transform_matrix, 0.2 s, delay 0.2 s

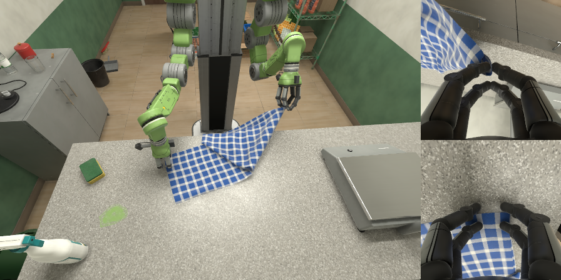R 607 -308 17, 1 -3 -100, -99 -10 0, 30, tips 18 -23 146, 18 23 146, -18 22 147, -18 -23 147. L 432 249 126, 55 0 -84, -19 97 -13, 0, tips 18 7 147, 18 -8 147, -18 -5 148, -18 5 148. Camera 1028 -150 741, -58 5 -81, 8 100 0
right matrix: 0.101 -0.995 0.006 0.607 -0.995 -0.101 -0.028 -0.308 0.028 -0.003 -1.000 0.017; gripper: 0.030; thumb: 0.018 -0.023 0.146; index: 0.018 0.023 0.146; middle: -0.018 0.022 0.147; ring: -0.018 -0.023 0.147
left matrix: -0.813 -0.191 0.549 0.432 -0.228 0.974 0.000 0.249 -0.535 -0.125 -0.836 0.126; gripper: 0.000; thumb: 0.018 0.007 0.147; index: 0.018 -0.008 0.147; middle: -0.018 -0.005 0.148; ring: -0.018 0.005 0.148

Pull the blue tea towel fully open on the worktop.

right matrix: 0.101 -0.995 0.003 0.606 -0.994 -0.101 -0.030 -0.308 0.030 0.000 -1.000 0.014; thumb: 0.018 -0.022 0.146; middle: -0.018 0.024 0.147
left matrix: -0.813 -0.193 0.549 0.424 -0.229 0.973 0.003 0.288 -0.535 -0.123 -0.836 0.119; thumb: 0.018 -0.007 0.140; index: 0.018 0.010 0.138; middle: -0.018 0.016 0.137; ring: -0.018 -0.016 0.137
